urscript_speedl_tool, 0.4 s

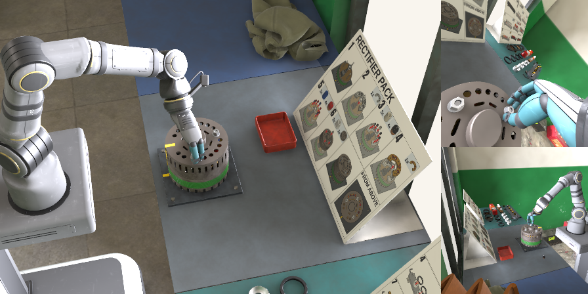R -84 1148 956, 0 100 0, 34 0 -94, 17, tips 12 25 105, 20 55 106, 6 55 105. Base. Camera 1279, -2 76 65, 100 2 0

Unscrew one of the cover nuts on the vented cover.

speedl(in_tool([0.000, 0.000, 0.000, 0.00, 0.00, 0.00]), a=5)
rq_move(236)
set_thumb([0.000, 0.013, 0.000])
set_index([0.000, -0.017, 0.000])
set_middle([0.000, -0.013, -0.001])
set_base([0.000, 0.000, 0.000])
